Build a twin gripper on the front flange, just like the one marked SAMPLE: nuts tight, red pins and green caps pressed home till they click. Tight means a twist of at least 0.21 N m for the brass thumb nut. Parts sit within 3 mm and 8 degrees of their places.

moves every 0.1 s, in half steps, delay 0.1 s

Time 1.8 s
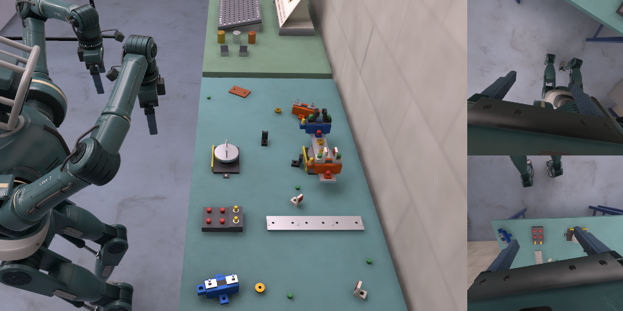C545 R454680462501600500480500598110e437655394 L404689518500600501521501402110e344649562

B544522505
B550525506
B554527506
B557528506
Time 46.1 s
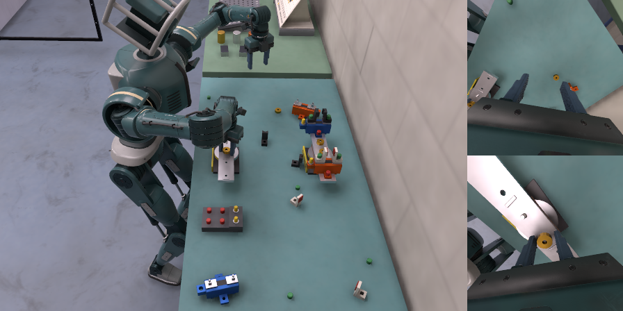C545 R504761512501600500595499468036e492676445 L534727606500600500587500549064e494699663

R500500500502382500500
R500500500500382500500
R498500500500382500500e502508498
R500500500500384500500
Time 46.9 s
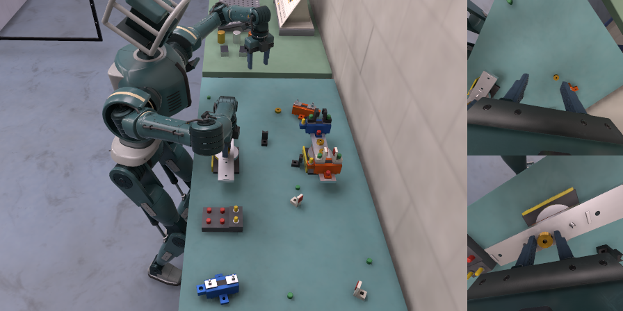C545 R504761512501600500510500600036e492681443 L534727606500600500587500549064e494699663

R500500500500384500500
R500500500500384500500
R500500500500390500500
R500500500500432500500e500502500
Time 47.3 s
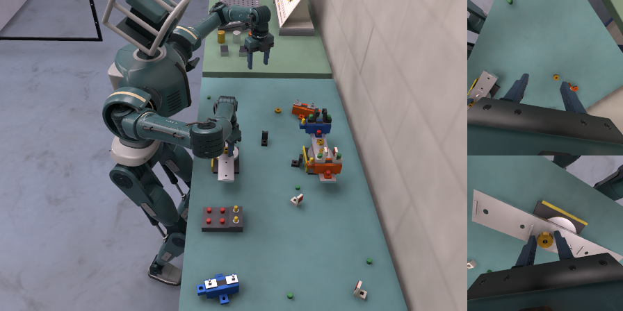C545 R504761512501600500429500570036e492683442 L534727606500600500587500549064e494699663

R500500500500478500500
R500500500500496500500
hold
hold
R500500500500500500464
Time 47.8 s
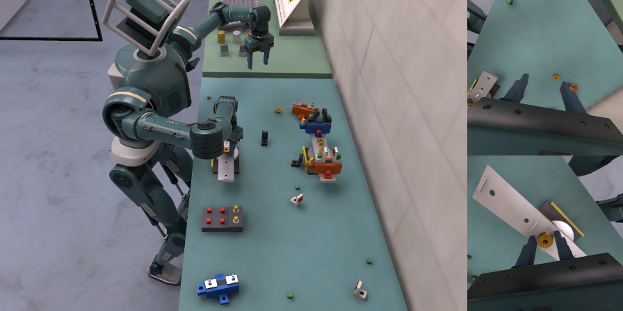C545 R504761512501600500416500555036e492683442 L534727606500600500587500549064e494699663

hold
hold
hold
hold
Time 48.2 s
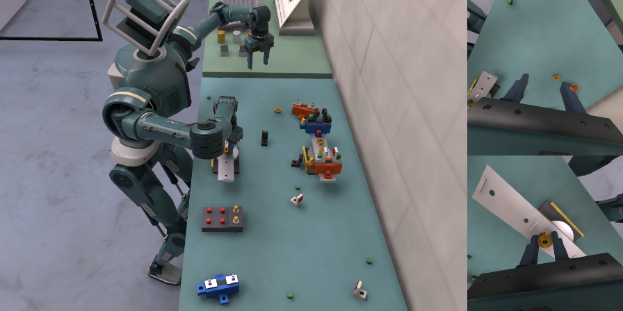C545 R504761512500600500416500555026e492683442 L534727606500600500587500549064e494699663

hold
R502500500500550500500
R502500500500600500500e500492504
R502500500500618500500
R502500500500618500500
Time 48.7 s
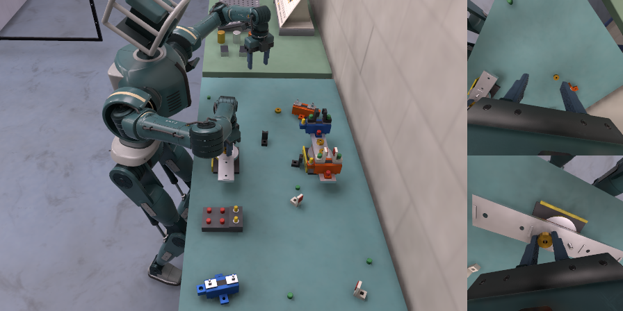C545 R504761512500600500451500587026e492682442 L534727606500600500587500549064e494699663

R500500500500618500500e500492506
R500500500500618500500
R500500500500618502500e500490508
R500500500500620502500
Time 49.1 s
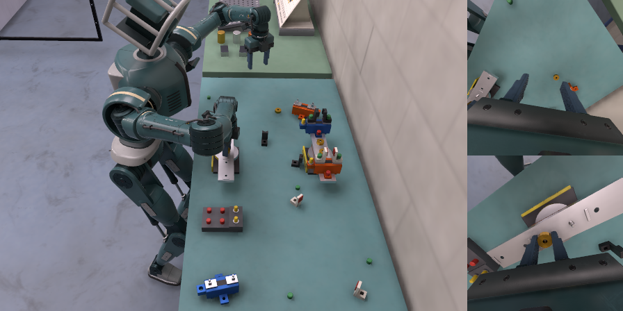C545 R504761512501600500538499593025e492681443 L534727606500600500587500549064e494699663

R500500500498618500500
R500500500498618500500e500486508
R500500500500616500500
R502500500500616500500
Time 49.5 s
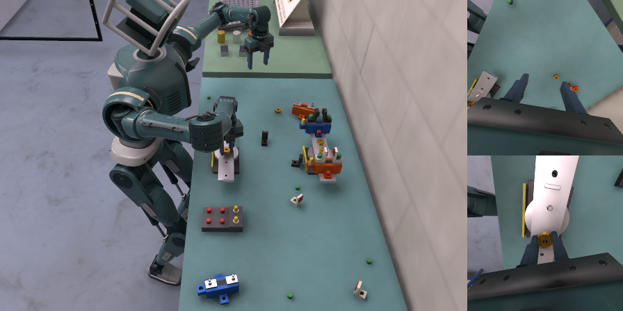C545 R504761512501600500596499527025e492678444 L534727606500600500587500549064e494699663

R502500500500618500500e500486508
R502500500500616502500
R502500500500618500500
R502500500498618500500e498482510
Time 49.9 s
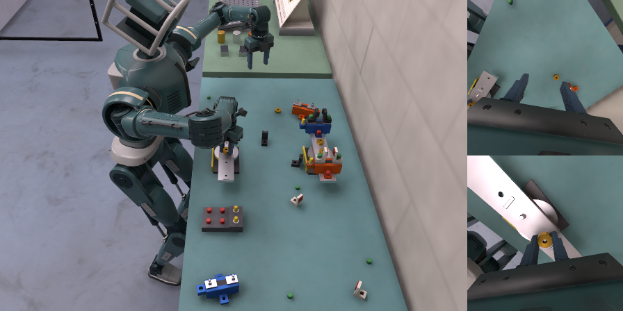C545 R503762512500600500581500442025e492676445 L534727606500600500587500549064e494699663

R502500500500616500500
R504500500500618500500
R504498500498618500500e500482512
R504498500498616500500
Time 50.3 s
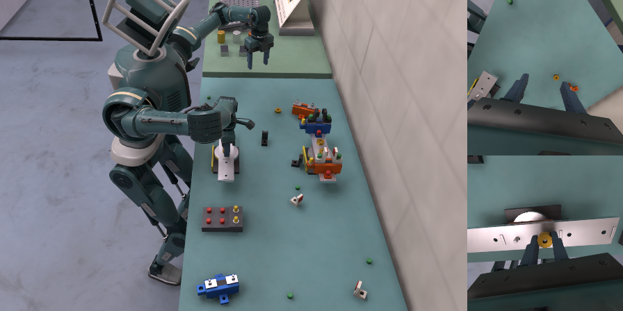C545 R503762512500600501495501400025e491672447 L534727606500600500587500549064e494699663

R504498500498618500500
R504498500498618500500e496474512
R504498498498618500500
R502498498498610500500
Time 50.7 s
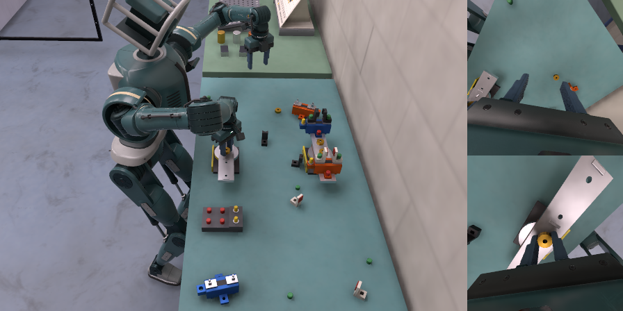C545 R503762512500600500425500434025e491668449 L534727606500600500587500549064e494699663

R502498498498566500500
R502498498500524500500
hold
hold
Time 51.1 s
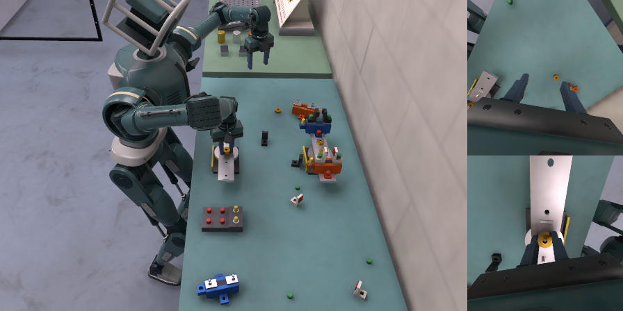C545 R503762512500600501405500470025e490666451 L534727606500600500587500549064e494699663

R502498498498498500514
R502498498498498500511
hold
hold
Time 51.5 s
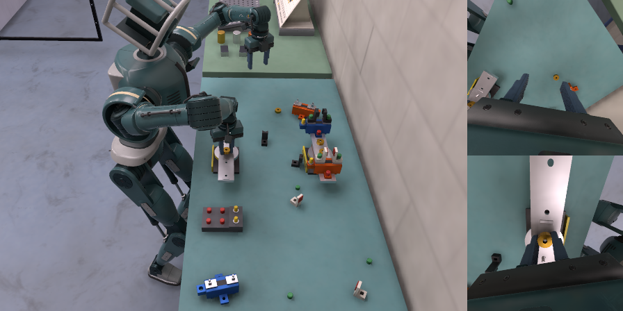C545 R503762512500600500405500470025e490666451 L534727606500600500587500549064e494699663

hold
hold
R500500500
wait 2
R500500500500450500500
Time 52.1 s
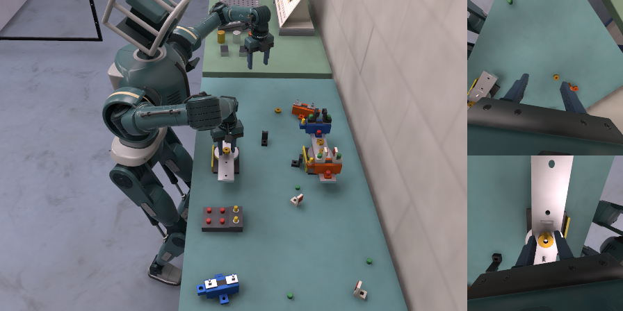C545 R504761512500600500405500469036e490666451 L534727606500600500587500549064e494699663

R500500500500400500500
R500502500502384500500e502518488
R500500500502384500500
R500500500500384498500
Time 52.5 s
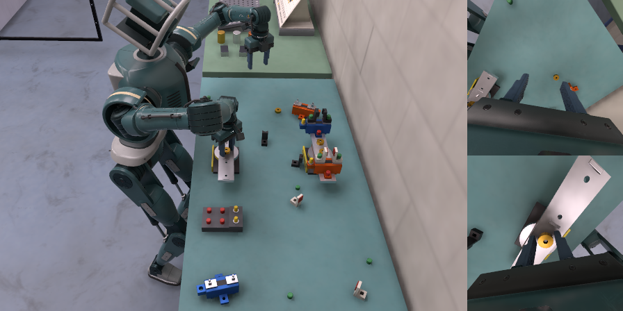C545 R504762512500600500448500415036e491670448 L534727606500600500587500549064e494699663

R500500500500382498500
R498500500500382500500e502514492
R500500500500382500500
R500500500500384500500
